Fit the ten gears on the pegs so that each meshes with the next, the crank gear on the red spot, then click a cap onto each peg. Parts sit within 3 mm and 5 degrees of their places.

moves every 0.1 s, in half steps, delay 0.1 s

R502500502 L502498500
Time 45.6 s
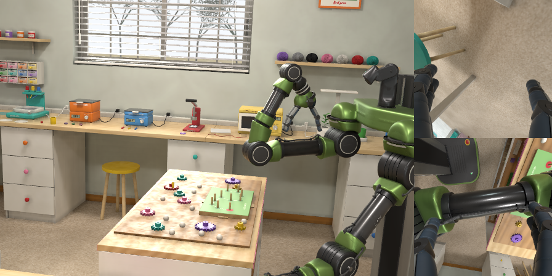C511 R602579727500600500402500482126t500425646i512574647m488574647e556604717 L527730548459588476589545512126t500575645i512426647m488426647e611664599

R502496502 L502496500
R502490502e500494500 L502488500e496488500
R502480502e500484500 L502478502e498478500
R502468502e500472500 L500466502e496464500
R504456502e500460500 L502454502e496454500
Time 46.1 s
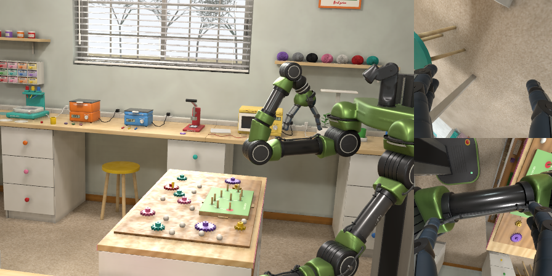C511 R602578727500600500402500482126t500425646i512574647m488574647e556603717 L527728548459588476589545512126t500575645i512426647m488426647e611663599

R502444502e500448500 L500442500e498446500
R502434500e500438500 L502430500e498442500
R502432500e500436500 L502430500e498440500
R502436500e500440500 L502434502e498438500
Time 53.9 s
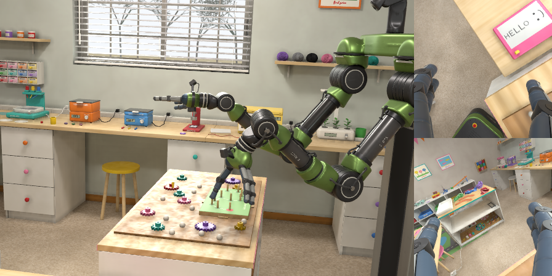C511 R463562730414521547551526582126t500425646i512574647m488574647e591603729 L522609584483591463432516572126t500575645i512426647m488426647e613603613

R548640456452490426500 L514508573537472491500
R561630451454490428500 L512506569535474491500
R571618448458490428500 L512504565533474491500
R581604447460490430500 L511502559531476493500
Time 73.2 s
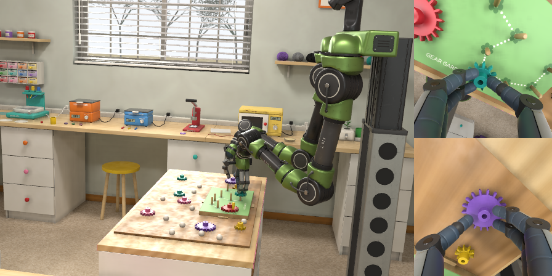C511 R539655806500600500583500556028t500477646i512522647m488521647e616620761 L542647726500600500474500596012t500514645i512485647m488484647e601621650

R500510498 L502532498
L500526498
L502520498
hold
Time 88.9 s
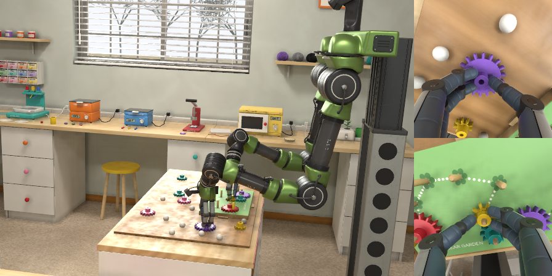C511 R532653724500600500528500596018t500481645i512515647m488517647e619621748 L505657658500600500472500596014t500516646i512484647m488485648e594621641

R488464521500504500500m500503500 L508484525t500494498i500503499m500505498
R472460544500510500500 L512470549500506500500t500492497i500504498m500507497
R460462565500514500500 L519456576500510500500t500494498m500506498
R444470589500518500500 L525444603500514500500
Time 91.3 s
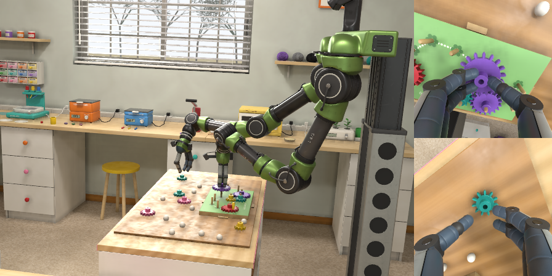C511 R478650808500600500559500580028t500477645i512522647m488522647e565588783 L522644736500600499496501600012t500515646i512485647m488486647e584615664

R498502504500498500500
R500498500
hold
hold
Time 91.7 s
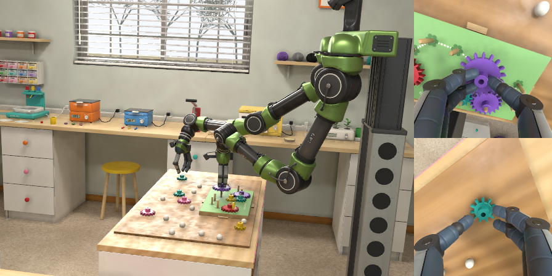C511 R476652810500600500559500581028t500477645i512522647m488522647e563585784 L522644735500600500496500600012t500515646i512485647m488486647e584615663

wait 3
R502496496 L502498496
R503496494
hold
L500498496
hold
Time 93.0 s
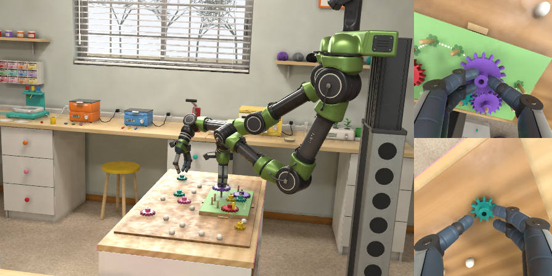C511 R476652810500600500559500581028t500477645i512522647m488522647e563585784 L522644735500600500496500600012t500515646i512485647m488486647e584615663

R504516496 L504518496
R504520498 L502524498
R502518498 L502530498
R502514498 L502534498
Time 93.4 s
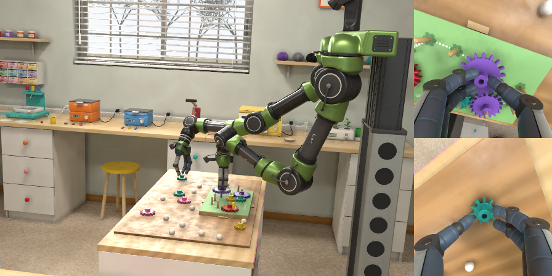C511 R477655810500600500559500581028t500477645i512522647m488522647e563585784 L522647735500600500495500600012t500515646i512485647m488486647e585616662

R502510498 L502534498
L502528498
L502520498
hold
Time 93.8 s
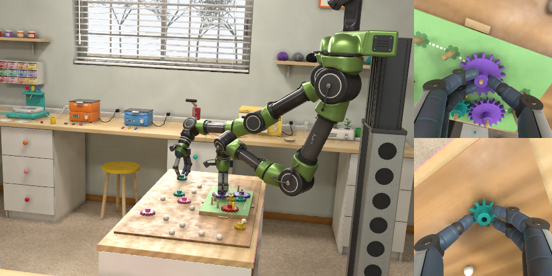C511 R477657810500600500559500581028t500477645i512522647m488522647e562584784 L523652735500600500495500600012t500515646i512485647m488486647e586617661

hold
hold
R502498498t500503501i500495500m500496500 Lt500496498i500503499m500504499
R502500498t500504501i500494500m500495500 L500498498t500499500i500501500m500501500
R502500496502500502500t500504500i500494500m500495500 Lt500501500i500499500m500499500
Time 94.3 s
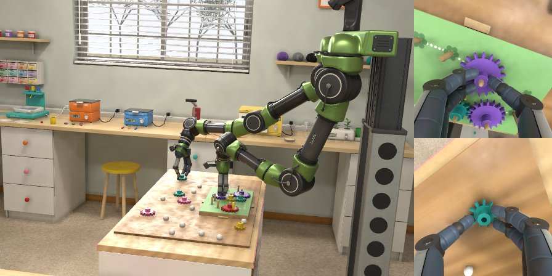C511 R477657810500600500559500581026t500478645i512521647m488521647e562584784 L523653735500600500495500600012t500515646i512485647m488486647e587617661

Rt500506500i500494500m500495500 Lt500502500i500498500m500498500
R502498496t500506500i500494500m500495500 L502492498t500503500i500496500m500497500
R502496496500500500500t500505500i500494500m500495500 L500486496t500504500i500495500m500495500
R507492489500502500500t500502499i500498499m500499499 L493474493t500507500i500493500m500493500
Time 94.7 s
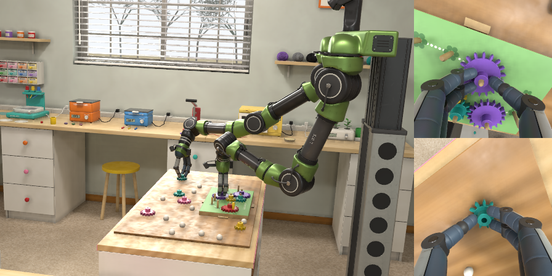C511 R476657810499600500559500581014t500484646i512514647m488515647e563585784 L523653735500600500495500600018t500518646i512482647m488483647e587617661

R512484475500504500500t500505498i500497498m500497498 L481464484500498500500i500496500m500495500
R522472452500504500500t500508496i500495497m500495497 L458460472500494500500t500503499m500497499
R530460430500504500500t500507497m500494498 L437462458500490500500
R542450405500504500500 L415470444500486500500
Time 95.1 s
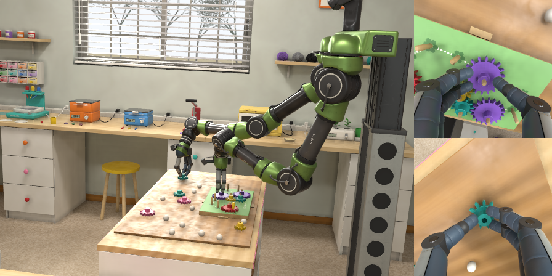C511 R478655806500600500560500580012t500485645i512513647m488515646e565589782 L519648733500600500493500600028t500523646i512478647m488478647e585616662

R550444388500504500500 L400478433500484500500
R555446376 L390486426500482500500
R558452371500504498500 L384492424500482502500
R558464371 L382496423500482502500m500501500
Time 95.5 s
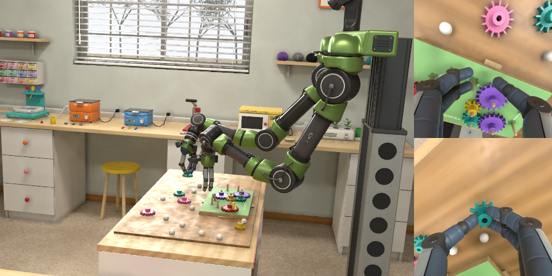C511 R484648792499600501561500579012t500485645i512513646m488515646e575601772 L506645725501600500486500599029t500523645i512478647m488477646e578614662

R558476371 L382496423498484502500
R558486371498502500500 L382498423498484500500
R558494371 L384498424500486500500
R558496371 L384498424500486502500
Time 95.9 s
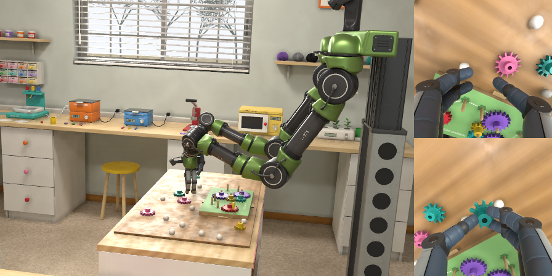C511 R493643770499600501563500578012t500485645i512513646m488515646e584609762 L486644712501600500476500597028t500523645i512478647m488478646e568610660

R557498373 L384498422500488502500
R557498373500498498500 L384502422500488502500
R557500373 L384510424500488502500
R557500373500496500500 L392522428500490502500
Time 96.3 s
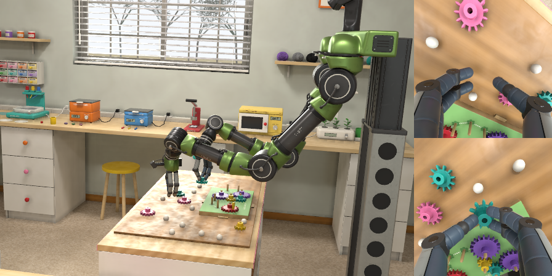C511 R502643751499600501563500578012t500485645i512513646m488515646e593615755 L468645700501600500470500595028t500523645i512478647m488478646e556603658

R555500374500494500500 L403530437500492502500
R553500382 L422532449
R548498394498494500500 L441530461
R540498413 L462522475
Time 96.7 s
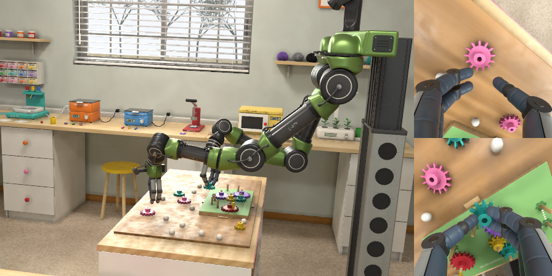C511 R509643734499600501561499579012t500485645i512513646m488515646e601618749 L454649692501600500466500594028t500523645i512477647m488478646e544594656

R532498435498500500500 L477514484
R522500456
R512498473 L496502496
R507500487500502500500
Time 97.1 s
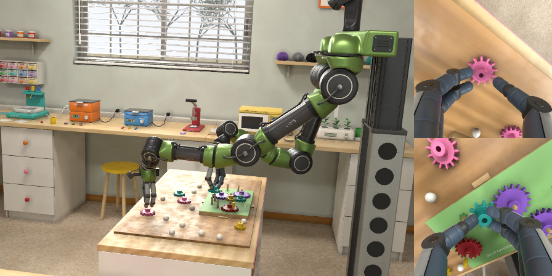C511 R514643722500600501560500580012t500485645i512513646m488515646e605619746 L449652688500600500466500594028t500523645i512477647m488478646e540589655

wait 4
R502498500 L504498500
hold
R502498502
hold
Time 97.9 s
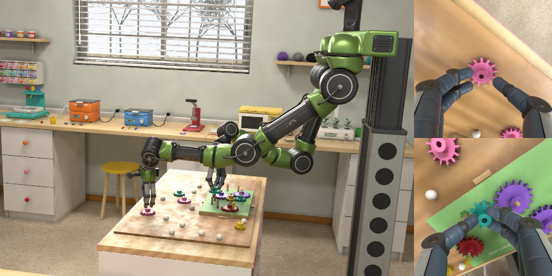C511 R515644721500600501561500579012t500485645i512513646m488515646e606619746 L449652688500600500466500594028t500523645i512477647m488478646e540589655

hold
R502504502500502500500 L504502500
R502510502498504500500 L504506500
R504516502 L504512500
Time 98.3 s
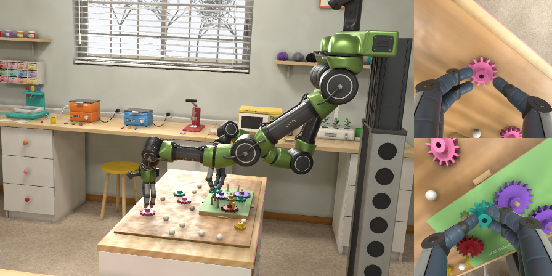C511 R514644721500600501561500579012t500485645i512513646m488515646e606619746 L449652688500600500466500594028t500523645i512477647m488478646e540589655

R502520502 L502516500
R502524500 L502518500
R502530500 L502518500
R502532500 L502516500
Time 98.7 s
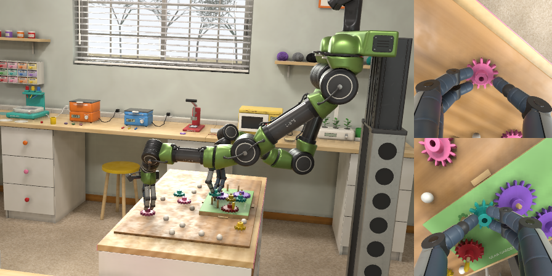C511 R515647721500600500562500578012t500485645i512513646m488515646e607619746 L449655688500600500466500594028t500523645i512477647m488478646e539588655

R502532500
R502526500 L504506500
R502520500
R502514500
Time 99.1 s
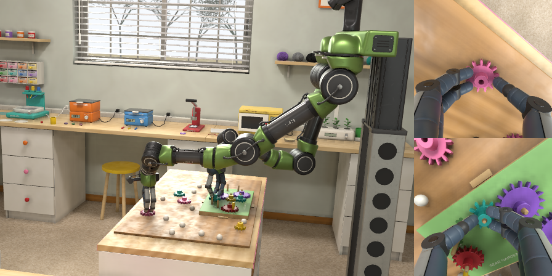C511 R515651721500600500562500578012t500485645i512513646m488515646e608620746 L449657688500600500466500594028t500523645i512477647m488478646e539588655

L502498500
R502502500
hold
hold
hold
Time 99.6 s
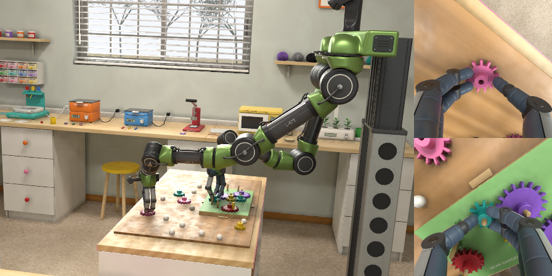C511 R515653721500600500562500578012t500485645i512513646m488515646e609620747 L449657688500600500466500594028t500523645i512477647m488478646e539588655

hold
hold
L504498502
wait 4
R502500500t500503499i500497499m500497499 Lt500496500i500506499m500504500
R502498500t500499500i500499500m500499500 L502500500
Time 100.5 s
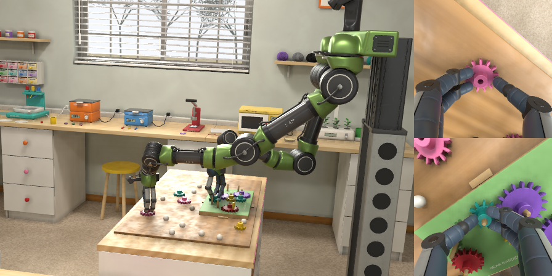C511 R515653721500600500562500578012t500485645i512513646m488515646e609620747 L449657689500600500466500594028t500523645i512478647m488478646e539588655

Rt500499500i500502500m500502500 Lt500496500i500505500m500504500
R500498500t500498500i500503500m500503500 Lt500496500i500504500m500504500
R492492505t500497500i500504500m500504500 Lt500496500i500504500m500504500
R481482514500502500500t500494500i500507500m500506500 L504498500t500496500i500505500m500505500
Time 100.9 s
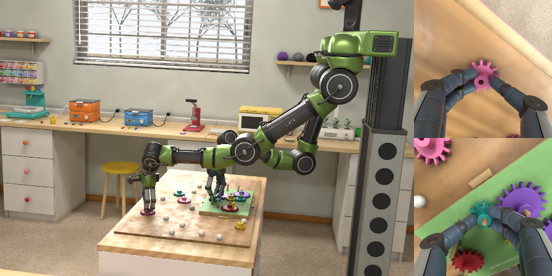C511 R515653721500600500562500578016t500483645i512515646m488517646e609620747 L449657689500600500466500594017t500518645i512484646m488483646e539588655

R459472531500504500500 L514492503500498500500t500498500i500505500m500505500
R438464545500508500500 L527484508500496500500i500501500m500501500
R414466561500510500500m500501500 L551472517500494500500t500495498i500502498m500502498
R397474571502512500500 L574462525500492500500t500493497i500503498m500504498
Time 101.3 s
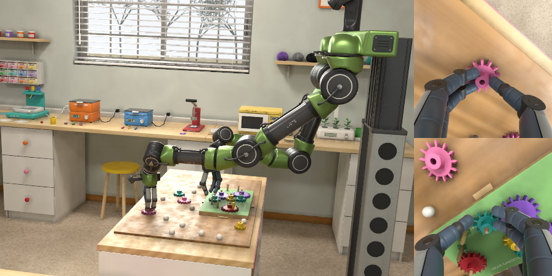C511 R508649726500600500564500577027t500477645i512521646m488522646e604618747 L451656689500600500465500594014t500517646i512486647m488485647e540590655

R386488580502510500500 L599450533500490500500i500504498
R384498582502510500500 L619444539500490500500m500505498
R391510579500508502500 L631446544500490500500i500505499
R401518572500506502500 L636452546500490498500
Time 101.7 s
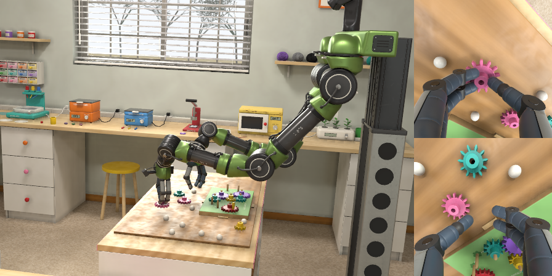C511 R491648737501600500568499573028t500477645i512521646m488522646e589613749 L465649694499600500460500592012t500515645i512486646m488485646e553601655

R421522557 L638464546500490498500
R440522543 L636474546500490498500
R461516529 L636486546
R478510518 L634492546500494498500
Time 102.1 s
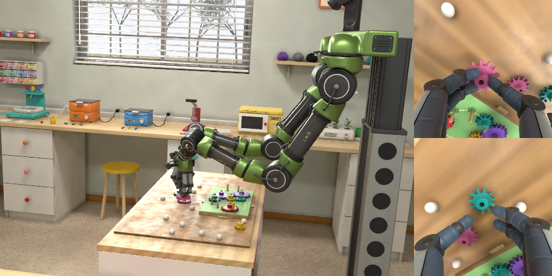C511 R479651746501600500569500572028t500477645i512521646m488522646e577606753 L485644701499600500456499590012t500515645i512486647m488485646e569611656

R489504509 L627496543500494498500
L615498538
L594498530500494500500
L570500522
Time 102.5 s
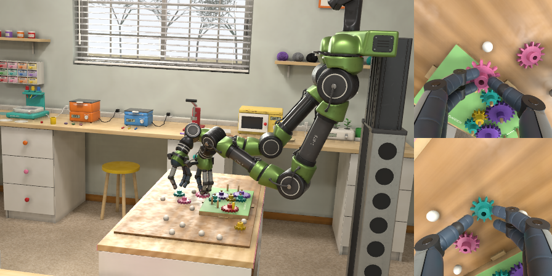C511 R476652748500600500570500572028t500477645i512521646m488522646e575604754 L504643708500600500453500588012t500515645i512486647m488485646e583617654

L547500514500494500500
L529500509
L516498505500496498500
L510498503
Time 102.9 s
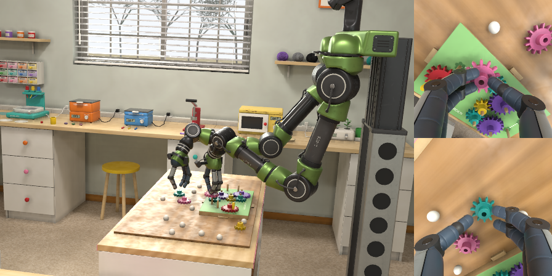C511 R476652748500600500570500572028t500477645i512521646m488522646e575604754 L511643710500600500451500587012t500515645i512486647m488485646e589619653

hold
hold
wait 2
R502502500 L500504496
R502506500 L500510496
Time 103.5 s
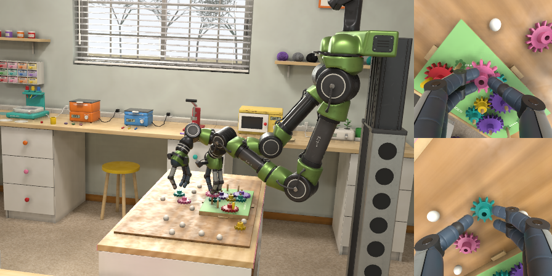C511 R476652748500600500570500572028t500477645i512521646m488522646e575604754 L512643711500600500450500587012t500515645i512486647m488485646e589619653

R502512498 L500516496
R502518498 L500520496
R502520498 L502524498
R502520500 L502530498
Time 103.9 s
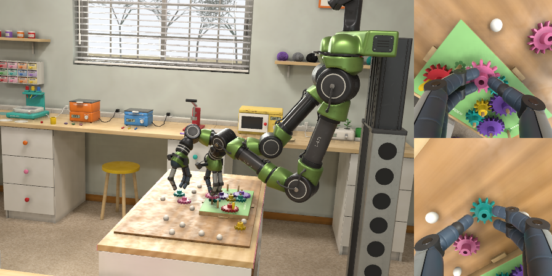C511 R476654748500600500570500572028t500477645i512521646m488522646e575605754 L512645710500600500450500587012t500515645i512486647m488485646e590619653

R502516500 L502534500
R502510500 L502532500
R502506500 L502526500
L502520500t500495499i500506498m500505499
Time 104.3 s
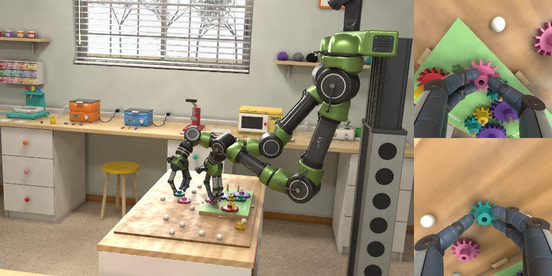C511 R476656748500600500570500572028t500477645i512521646m488522646e575605754 L512650710500600500450500587012t500515645i512486647m488485646e591619652

hold
L502506498
hold
hold
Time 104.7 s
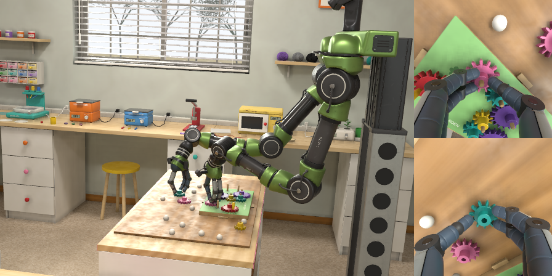C511 R476657748500600500570500572028t500477645i512521646m488522646e575605754 L512653710500600500450500587012t500515645i512487647m488486647e592620652

hold
hold
hold
L500502498
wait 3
R502500498t500505500i500495500m500495500 Lt500497499i500502499m500502499
L500498498t500499500i500500501m500501500
Rt500505500 Lt500502500i500498500m500498500
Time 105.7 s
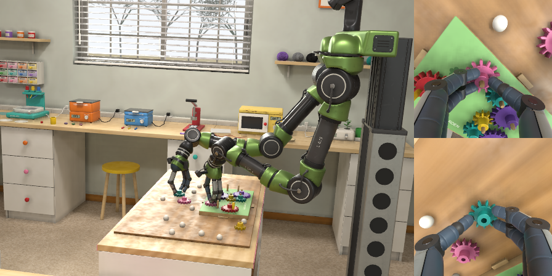C511 R476657748500600500570500572026t500478645i512521646m488521646e575605754 L512653710500600500450500587012t500516645i512487646m488486646e592620651

Rt500505500i500495500m500495500 Lt500503500i500497500m500497500
Rt500505500i500495500m500495500 L502494500t500504500i500496500m500496500
Rt500505500i500495500m500495500 L502486500i500497500
R512492501500498500500t500499500i500495500m500501500 L502474500t500501500i500497500
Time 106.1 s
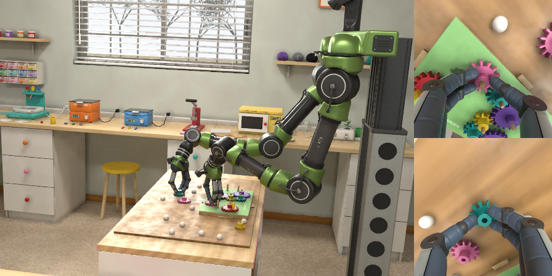C511 R476657748500600500570500572014t500484646i512515647m488516647e575605754 L511653710500600500450500587018t500519645i512484647m488483647e592620651

R526484502t500503499i500498499m500497499 L502464498
R552470505500496500500t500507497i500497498m500495498 L507460491500502500500
R576456507500494500500t500506498i500499499m500496499 L514462477500506500500
R604442509500492500500i500497499m500496499 L526468454500508500500
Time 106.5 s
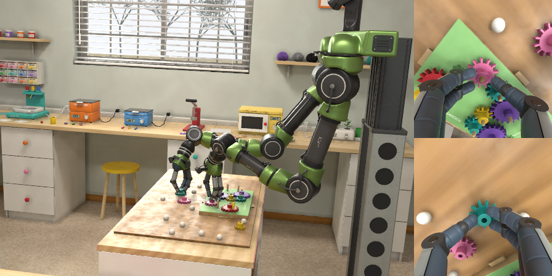C511 R479656748500600500569500572013t500484646i512513647m488515647e578606754 L512649710500600500450500587022t500520646i512482647m488481647e591619652

R622434511500492500500t500505498m500495498 L536478431500510500500
R635436512500492500500t500506498i500495498m500494498 L548486406500510500500
R639444512500492498500 L556492390498510500500
R641460512500490498500m500494498 L563496379498510500500
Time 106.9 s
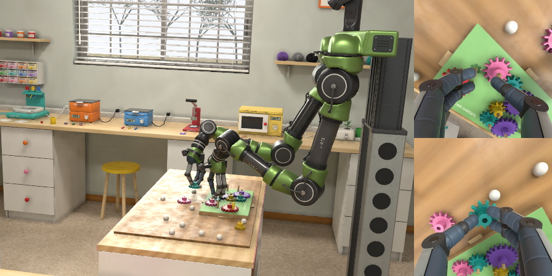C511 R495647750499600500566501575012t500485645i512514647m488515647e591614754 L516645701500600501454500589022t500520646i512481647m488481647e596621648

R641472512500490498500 L565500375498508500500
R643484513500490498500 L565506373500508500500
R641492512500492498500 L565512375
R633500512500492498500 L563522383
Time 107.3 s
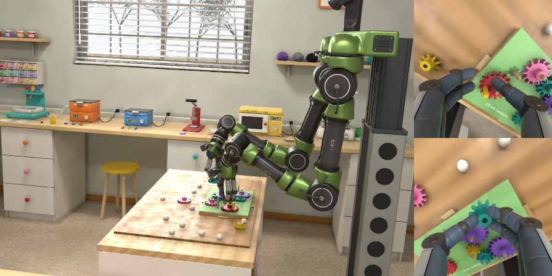C511 R516641752499600500562501578012t500485645i512513646m488515647e607619753 L525645683500600500458500591022t500520646i512481647m488481647e608622641

R620504511500494498500 L556532394498502500500
R596510508500494498500 L546534416498502500500
R574512507500494498500 L536532435498504500500
R548510504 L524524456
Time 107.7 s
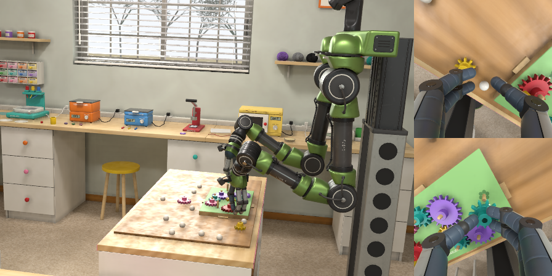C511 R535642753499600500559501581012t500485645i512513646m488515647e623622751 L534649666500600501460499592022t500520646i512481647m488481647e622621639

R530508503 L514516473498504500500
R516504501500498498500
L505504492
L504502496500502500500
